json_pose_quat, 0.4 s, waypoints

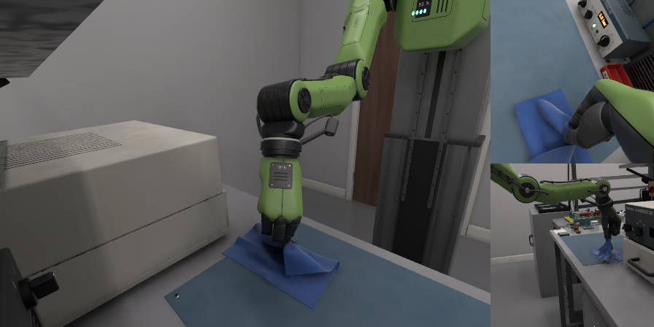R 635 -43 925, -16 -24 -96, 75 60 -28, 0, tips 13 39 125, 17 51 126, 6 45 65, -10 42 57. Camera 915 188 1182, -63 -71 -32, -73 68 -7
{"arm": {"position": [0.635, -0.043, 0.925], "rotation": [0.022, -0.426, -0.893, 0.144], "gripper": 0.000, "thumb": [0.013, 0.039, 0.125], "index": [0.017, 0.051, 0.126], "middle": [0.006, 0.045, 0.065], "ring": [-0.010, 0.042, 0.057]}}

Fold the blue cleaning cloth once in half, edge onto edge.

{"arm": {"position": [0.636, -0.041, 0.924], "rotation": [0.078, -0.518, -0.843, 0.125], "thumb": [0.016, 0.050, 0.122], "index": [0.018, 0.044, 0.123]}}
